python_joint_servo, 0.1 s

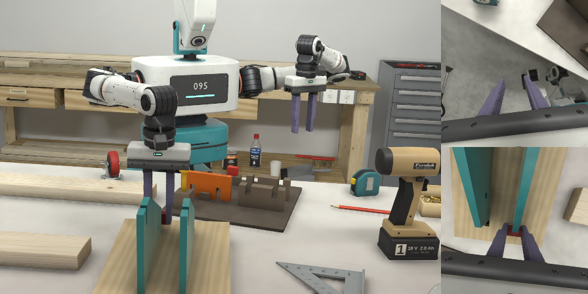R joints 104 27 -108 38 -74 93 -141, 625 -338 73, 0 0 -100, -49 -87 0, 31. L joints 113 67 -82 126 115 -107 63, 322 275 144, 0 0 -100, 0 -100 0, 46. Torso joints 285. Base. Camera 1636 -761 553, -84 47 -28, 48 88 3
right.servo_j([1.813, 0.477, -1.885, 0.667, -1.283, 1.620, -2.465])
right.gripper.move(0.031)
left.servo_j([1.966, 1.174, -1.435, 2.199, 2.000, -1.873, 1.100])
left.gripper.move(0.046)
torso.move(0.285)
base.move(0.000, 0.000, 0.000)

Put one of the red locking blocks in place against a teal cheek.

right.servo_j([1.808, 0.486, -1.886, 0.685, -1.286, 1.607, -2.456])
right.gripper.move(0.021)
